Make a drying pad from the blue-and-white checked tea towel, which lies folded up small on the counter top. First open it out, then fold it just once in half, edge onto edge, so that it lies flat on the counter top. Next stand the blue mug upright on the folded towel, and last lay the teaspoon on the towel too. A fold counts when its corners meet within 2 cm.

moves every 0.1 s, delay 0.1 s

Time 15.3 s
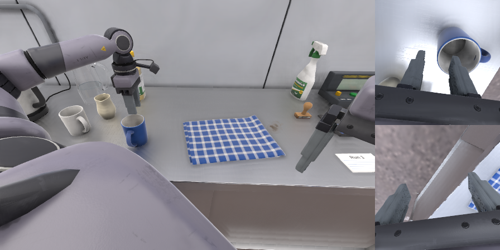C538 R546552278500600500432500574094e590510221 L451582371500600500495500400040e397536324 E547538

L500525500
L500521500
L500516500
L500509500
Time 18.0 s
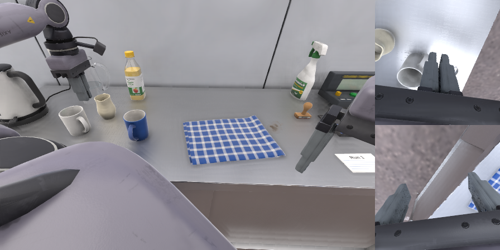C538 R546552278500600500432500574094e590510221 L415564361500600500495500400000e384524298 E547538

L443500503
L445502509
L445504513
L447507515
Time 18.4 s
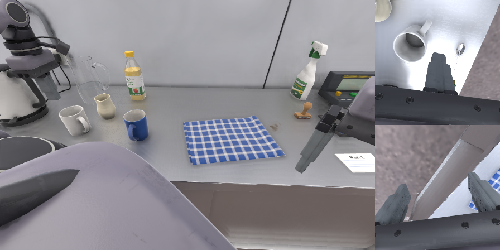C538 R546552278500600500432500574094e590510221 L392565362500600500495500400000e382523293 E547538

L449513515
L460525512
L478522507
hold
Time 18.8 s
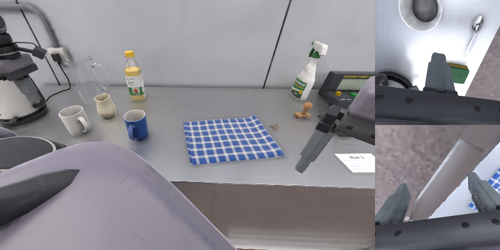C538 R546552278500600500432500574094e590510221 L372570368501600499495499400000e383526298 E547538

hold
L514498499500492500519
L528497498500484500538
L535496497500481500500
